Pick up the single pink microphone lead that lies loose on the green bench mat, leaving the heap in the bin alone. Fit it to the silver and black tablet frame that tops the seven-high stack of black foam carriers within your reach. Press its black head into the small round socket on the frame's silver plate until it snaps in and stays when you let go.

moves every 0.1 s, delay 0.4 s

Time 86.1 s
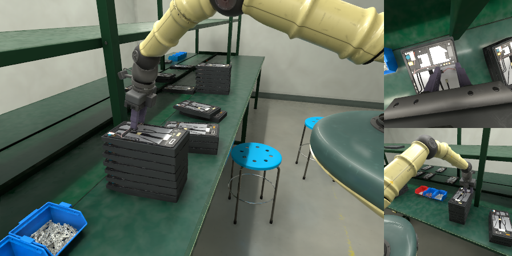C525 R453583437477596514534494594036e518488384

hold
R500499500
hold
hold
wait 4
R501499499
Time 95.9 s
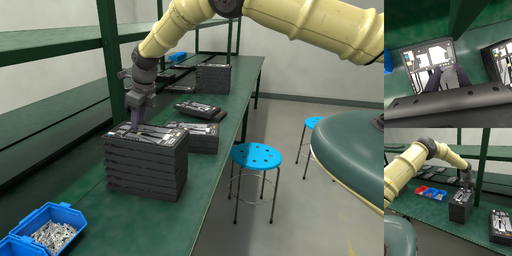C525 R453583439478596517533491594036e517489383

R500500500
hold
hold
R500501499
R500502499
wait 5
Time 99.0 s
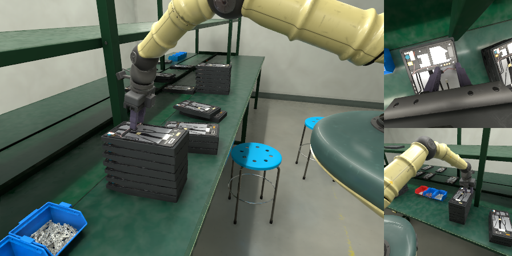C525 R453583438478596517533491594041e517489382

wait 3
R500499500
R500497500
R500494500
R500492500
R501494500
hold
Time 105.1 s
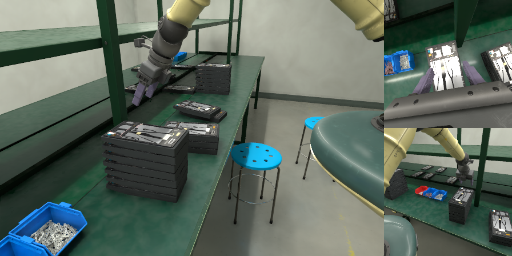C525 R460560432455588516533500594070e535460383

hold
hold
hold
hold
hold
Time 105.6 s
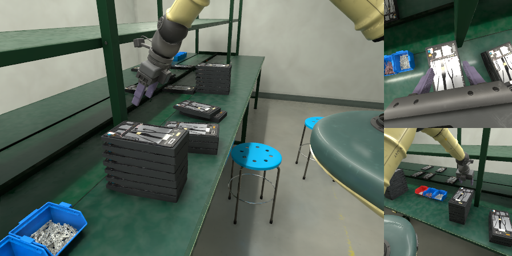C525 R460560432456588516533500594070e535460383

hold
hold
hold
hold
hold
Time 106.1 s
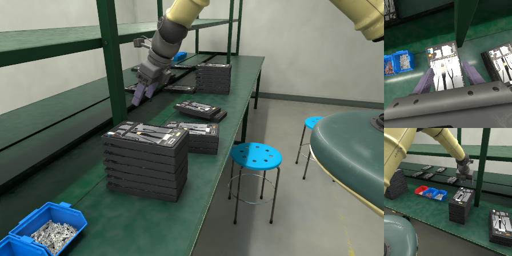C525 R460560432456588516533500594070e535460383

hold
hold
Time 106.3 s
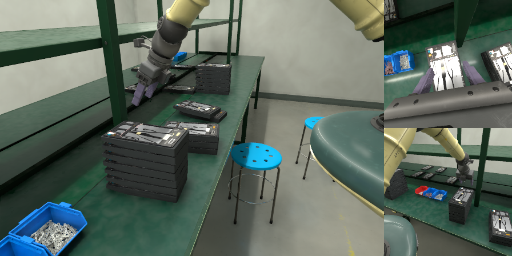C525 R460560432456588516533500594070e535460383

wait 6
R500499500
hold
hold
R500500499
R500500499
hold
hold
R501499501
done
